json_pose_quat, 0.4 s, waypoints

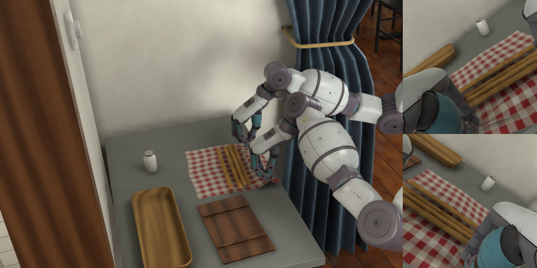R 708 -300 888, 0 0 -100, 96 27 0, 0, tips 18 55 152, 29 65 155, 5 63 154. L 652 -116 887, 0 1 -100, -96 -27 0, 0, tips 22 -49 154, 31 -64 155, 5 -58 153. Base. Camera 653 1311 1912, 11 -85 -52, -99 -8 -9
{"right": {"position": [0.708, -0.300, 0.888], "rotation": [0.001, -0.603, -0.798, 0.001], "gripper": 0.000, "thumb": [0.018, 0.055, 0.152], "index": [0.029, 0.065, 0.155], "middle": [0.005, 0.063, 0.154]}, "left": {"position": [0.652, -0.116, 0.887], "rotation": [0.001, -0.797, 0.604, 0.002], "gripper": 0.000, "thumb": [0.022, -0.049, 0.154], "index": [0.031, -0.064, 0.155], "middle": [0.005, -0.058, 0.153]}, "base": [0.000, 0.000, 0.000]}

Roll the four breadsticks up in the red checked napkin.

{"right": {"position": [0.707, -0.300, 0.884], "rotation": [0.003, -0.603, -0.798, 0.006], "gripper": 0.005, "thumb": [0.022, 0.039, 0.153], "index": [0.030, 0.078, 0.155], "middle": [0.006, 0.078, 0.154]}, "left": {"thumb": [0.025, -0.081, 0.139], "index": [0.028, -0.040, 0.145], "middle": [0.007, -0.050, 0.149]}}
